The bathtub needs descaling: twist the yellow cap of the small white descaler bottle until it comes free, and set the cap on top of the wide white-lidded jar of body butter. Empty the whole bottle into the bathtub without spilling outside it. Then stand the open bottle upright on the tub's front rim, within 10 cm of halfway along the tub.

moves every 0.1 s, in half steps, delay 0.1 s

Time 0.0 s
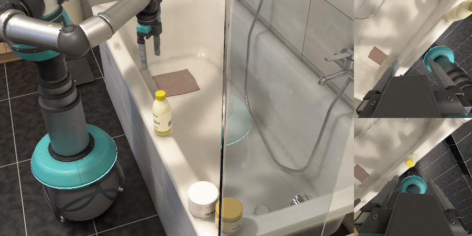C540 R469712572500600500458500409080e422662524 L467720643500600500458500409080e436649702

hold
R500506500 L500504500
R500518500e500518500 L500518500e500518500
R500534500e500534500 L500534500e500536500
R500546500e500544500 L500546500e500544500
R500552500e500548498 L500552500e502544500
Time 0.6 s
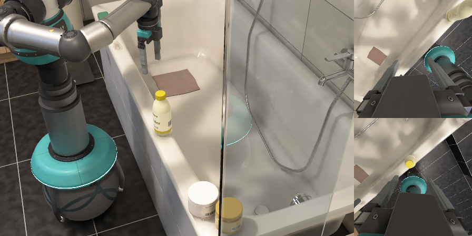C540 R469717572500600500458500409080e422666524 L467725643500600500458500409080e436653702

R500546500e500544498 L500546500e502540500
R500534500e500536500 L500536500e500536500
R500532500e500534500 L500534500e500534500
R500534500e500534500 L500534500e500534500
R500530500e500532500 L500528500e498534500
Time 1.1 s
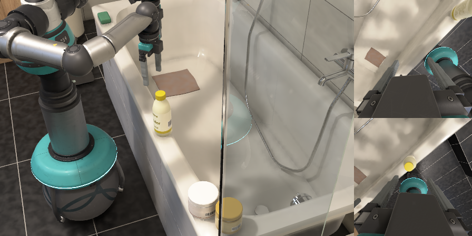C540 R469730572500600500458500409080e422680524 L467738643500600500458500409080e437665702

R500514500e500520500 L500514500e496526501
R500502500
hold
hold
hold
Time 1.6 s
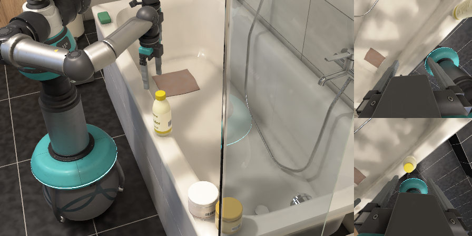C540 R469731572500600500458500409080e422682524 L467739643500600500458500409080e436669702

E500443
hold
hold
hold
hold
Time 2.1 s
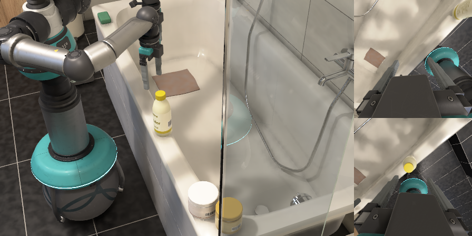C540 R469731572500600500458500409080e422682524 L467740643500600500458500409080e436669702

hold
R500500500500512500500 L503502495498504499500
R500500500500530500500 L503504489493510498500
R502500501500556500500 L506508482484518496500e491538515
R504502501500578500500 L510512473478524493500e486536518
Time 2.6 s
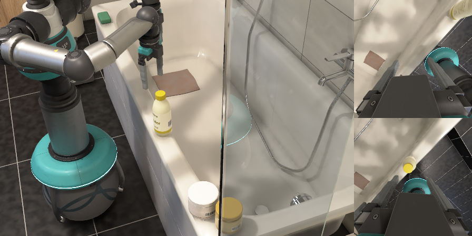C540 R469732572500600500443500418080e422682524 L467740641501600496453497412080e436670703

R505502503500594500500 L513514462472532488500e484518512
R506504501500604500500 L517514453468538487500
R507504502500608500500 L520518446464540488500
R507504504500608500500 L523524441464540488500
R507506504500608500500 L520526439466540488500
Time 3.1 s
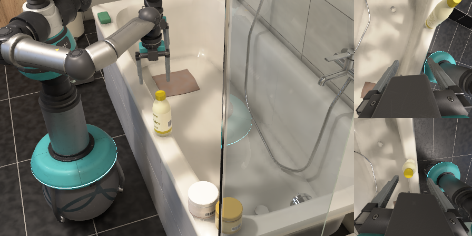C540 R470732572500600500400500497080e423682525 L472745629505594466426480436080e433677706

R507508502500610500500 L520526439466542486500
R506510501500608498500 L518526440466542486500
R507510502500608498500 L517526442466540488500
R507510502500608500500 L519524442464540488500
R507508502500608500500 L519522442464540486500
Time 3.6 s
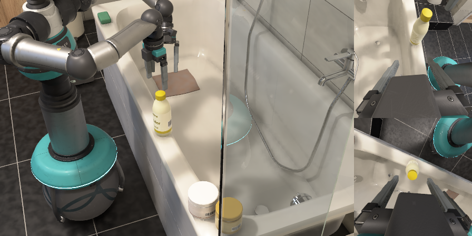C540 R472735573501600500446500584080e423682526 L477752613495577437406476477080e437698703

R507508502500608500500 L517522442466540486500
R505510505500606500500 L516524447468540485500
R503510503500608500500 L513522452466540486500
R502508501500608500500 L510520458466540488500
R502506501500608500500 L506518466470536489500
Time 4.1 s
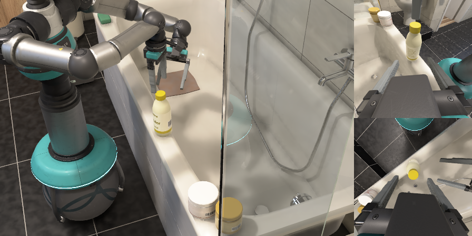C540 R473737573500600500554500584080e424684528 L482759597472552419404489526080e443726684

R502506501500608500500 L505516472475528490500
R500504500500600500500 L504512483484518492500
R498504500500588500500 L502510491491512496500
R498502500500564500500 L501508498
R500502500500540500500 L500506498
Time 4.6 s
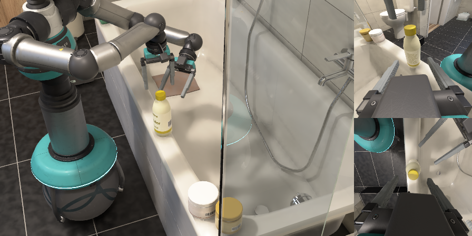C540 R473739574500600500598500519080e424684528 L482762592461542418410499543080e446731674

R502500500500520500500 L500504500
hold
R500500500
hold
R500500500500500500478 L500500498
L495506487
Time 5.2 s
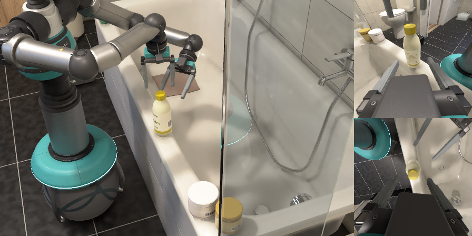C540 R474739574500600500600500506080e424684528 L482762592461542418409499542080e446731674

L487514472
R500500498 L478526452
L472534437
R502508500 L469538431
R502516500 L469534433500500498500
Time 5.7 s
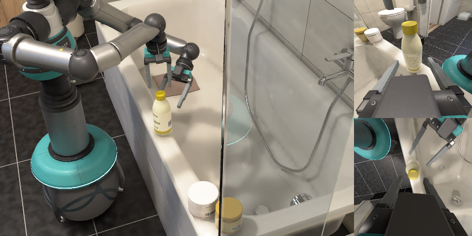C540 R474739574500600500600500506058e424684528 L478768582461542418410499543080e445735669

R500528500 L472530443
R500538498 L477522456
R500538498 L485516471
R500532500 L494510483500500500460e502500493
R500522502 L498504492500500500460e504496499
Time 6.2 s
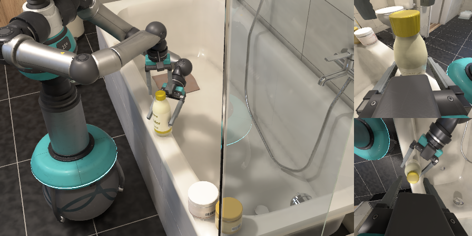C540 R474746573500600500600500506058e424688528 L471775568461542418410500543080e443740661

R500514500 L500500500500500500460
L498500500500500500460
L500500500500500500490
L500500500500500500490
R500500500500500500460 L500500500500500500490
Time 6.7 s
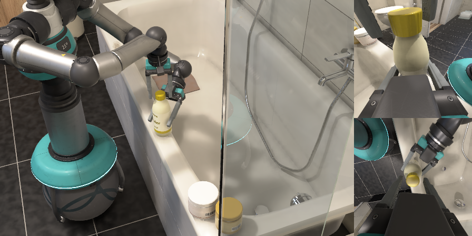C540 R474750573500600500600500506058e424690528 L471775567461542418410500543065e444740660

R500500500500500500460
R500500500500500500460
R500500500500500500460
R500500500500500500463
hold
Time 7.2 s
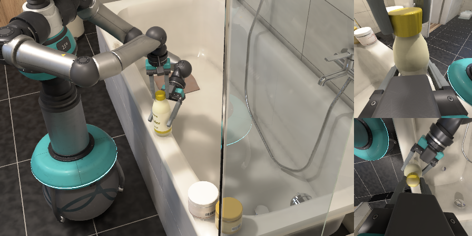C540 R474750573500600500600500506036e424690528 L471775567461542418410500543065e444740660

hold
hold
R502500500500490500500
R502500501500476500500
R500500502500452500500
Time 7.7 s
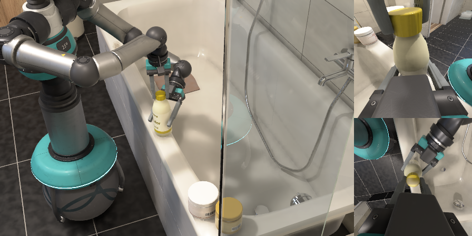C540 R474750573500600500600500510036e424690528 L471775567462542417409500541065e443740661

R500500500500430500500
R500500500500414500500
R498500500500404500500
R500502500500400500500
R500502500500398500500
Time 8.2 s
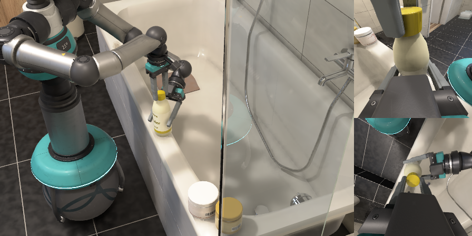C540 R474750573500600499567500574036e424689528 L471775567461542418410500543065e443740661

R500502500500398500500
R500502500500400500500
R500502498500398500500
R498502499500398500500
R498502499500398500500
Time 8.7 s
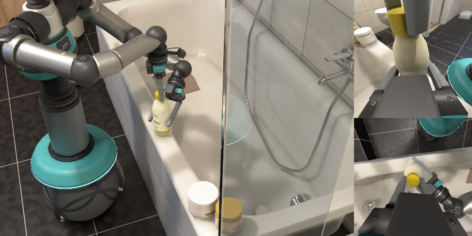C540 R474750574501600500477500597036e424689528 L471775567461542418410500543065e444740660

R500502498500398500500
R500502498500398500500
R500502498500398500500
R500504498500400500500
R501504496500400500500
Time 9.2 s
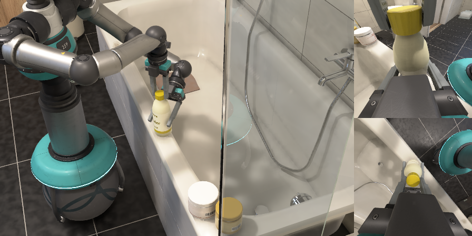C540 R474749574500600501404500527036e424688528 L471775567461542418410500543065e444740660

R501504496500400500500
R501504496500400500500
R501504496500400498500
R501504496500398498500
R501506498500398500500
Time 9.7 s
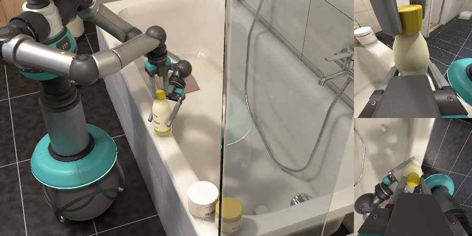C540 R474749574500600501417501444036e424688528 L471775567461542418410499543065e444740660

R501506498498400500500
R501506498500400498500
R503506497500400500500
R503506497500404500500
R504506499500410500500
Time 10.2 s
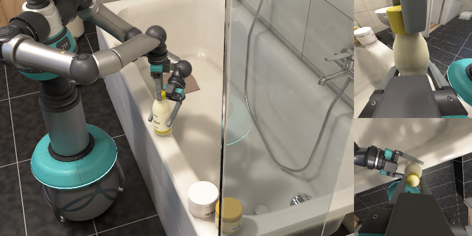C540 R474749574499600500498500400036e424688528 L471775567461542418410499543065e444740660

R504506499500430498500
R504506499500456498515
R502506500500480500512
hold
R500500500
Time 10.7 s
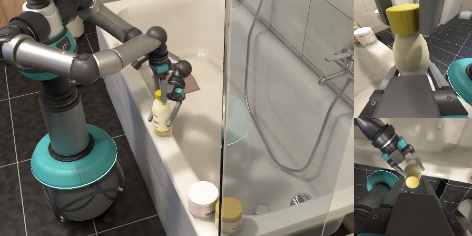C540 R474750574499600500543500410051e424688528 L471775567461542418410500543065e444740661

R500500500501500498500
R500500500504500491500
R500498500506500484500
R502496500511500477500
R502494501514500472500
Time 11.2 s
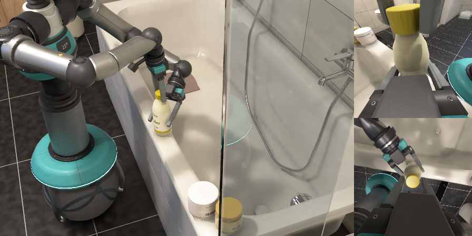C540 R474750574508600504543500410048e422688525 L471775567461542418410500543065e444740661

R502494500515500469500
R502496500515500468500
R500498502517500467500
R500498502517500469500
R502498500515500468500
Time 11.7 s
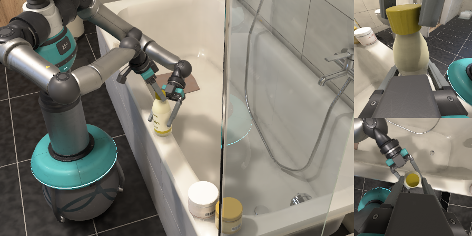C540 R474748574537591518543500410048e412692511 L471775567461542418410500543065e444740660

R502498500515500468500
R500498502512500474500
R500498502508500482500
R500500500506500490500
hold
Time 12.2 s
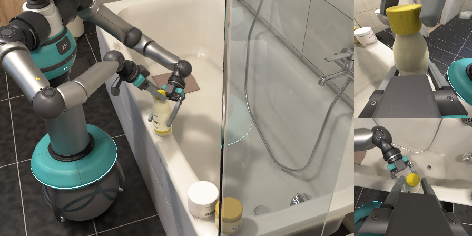C540 R475748574557577527543500410048e401699503 L471775567461542418410500543065e444740661

R500500500500500500500
R500500500498500500460
R500500500500500500460
R500502500500500500460
R500502500500500500463
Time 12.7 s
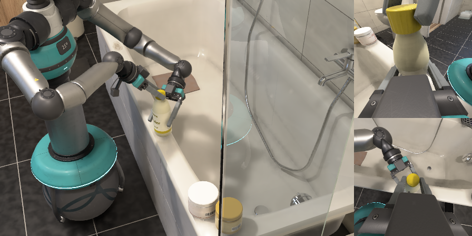C540 R475748574558577528543500410037e400700503 L471775567461542418410500543065e444740661

hold
hold
R500500500
R502496500
R502488500
R502472500
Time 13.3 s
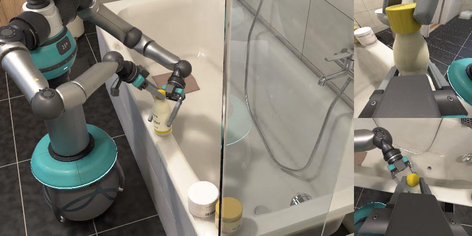C540 R475747574557577528543500410036e400700503 L471775567461542418410500543065e444740661

R500462500
R498464500
R498474500
R500486500
hold
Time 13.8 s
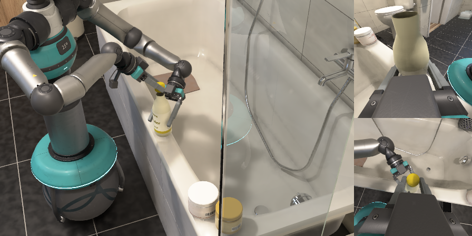C540 R475739574558577528543500410036e401695502 L471775567461542418410500543065e444740660

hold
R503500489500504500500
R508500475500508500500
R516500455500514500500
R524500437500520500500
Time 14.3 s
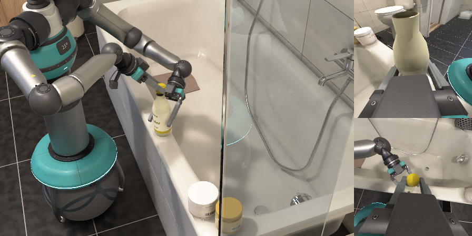C540 R476739570559577525539500408036e400695502 L471775567461542418410500543065e444740661

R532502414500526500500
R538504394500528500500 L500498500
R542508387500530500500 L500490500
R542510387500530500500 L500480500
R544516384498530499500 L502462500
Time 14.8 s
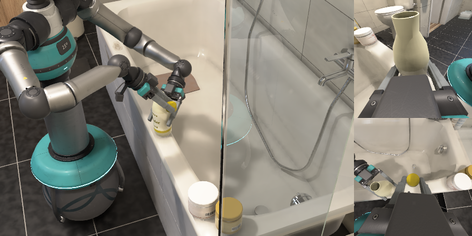C540 R486740544563577510514501401036e394694498 L471774568461542418410499543065e444740661

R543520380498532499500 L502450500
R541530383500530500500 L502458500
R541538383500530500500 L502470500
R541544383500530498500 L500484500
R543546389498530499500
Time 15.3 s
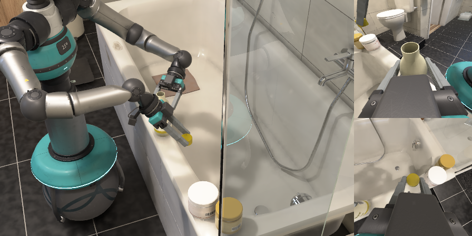C540 R498748511563577491486501401036e394697498 L471764567461542418410500543068e445737663

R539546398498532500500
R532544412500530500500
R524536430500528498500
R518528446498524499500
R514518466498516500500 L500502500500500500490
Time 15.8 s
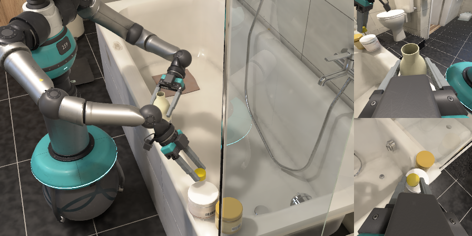C540 R507760486558577474459501409036e404702506 L471764567461542418410500543066e445737663

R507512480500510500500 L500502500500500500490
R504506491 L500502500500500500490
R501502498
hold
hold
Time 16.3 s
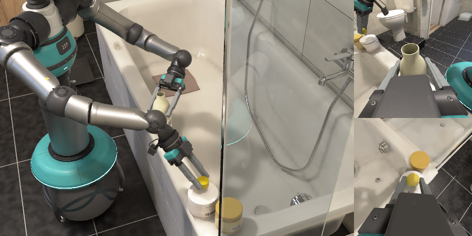C540 R508762482557577470453500412036e408703510 L471764567461542418410500543066e445737663

hold
hold
R500512500 L500500500500500500514
R498524500
R496532501
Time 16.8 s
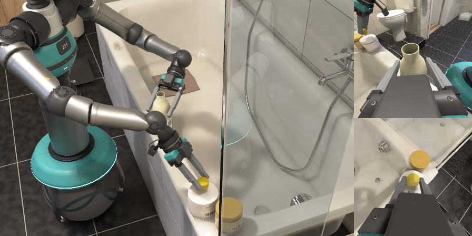C540 R508764482557577470453500412036e409704511 L471764567461542418410500543080e445737663

R496532501 L500502500
R498524500 L500508500
R500512500500500500522 L500516498
R500506500 L500528498
L500538500
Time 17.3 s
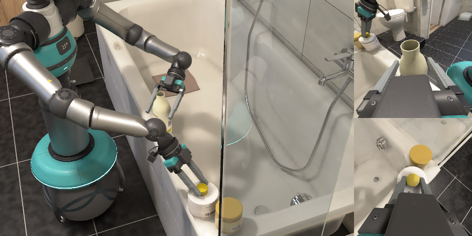C540 R508770482557577470453500412042e409707512 L471766567461542418410500543080e445738663

L498536500
L498530499
L498522500
L498514500
L500506500
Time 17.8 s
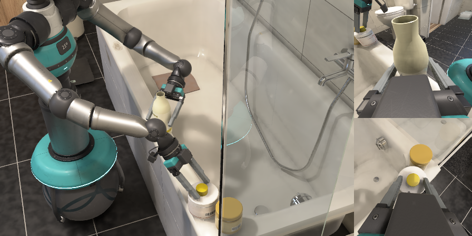C540 R508770482557577470453500412058e409707512 L471775567461542418410500543080e443740661

hold
L500500500
hold
R500498500 L500500500500500500460
R497488503 L500500500500500500460
R491474504 L500500500500500500460
R486450510 L500500500500500500460
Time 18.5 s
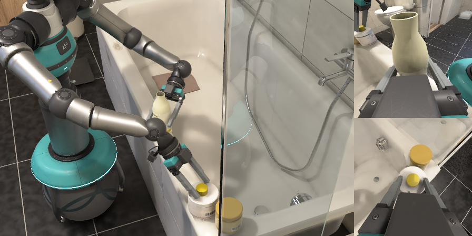C540 R507769482556577470453500412058e408706511 L471775567461542418410500543069e443740660

R479430514 L500500500500500500490
R464430521 L500500500500500500490
R453442526 L500500500500500500490
R451456526
R455468526 L500498500
